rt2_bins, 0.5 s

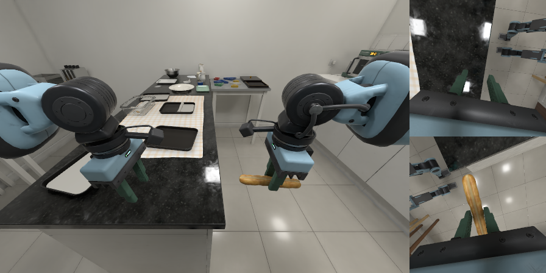R 429 -169 120, 0 0 -100, 99 -11 0, 27. L 407 161 122, -1 -10 -100, -99 11 0, 45. Base. Head 0 35. Camera 209 -1 407, 82 0 -57, 0 -100 0

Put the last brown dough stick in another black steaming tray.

0 128 128 128 128 128 128 195 128 128 128 128 128 128 151 129 171 125 128 128
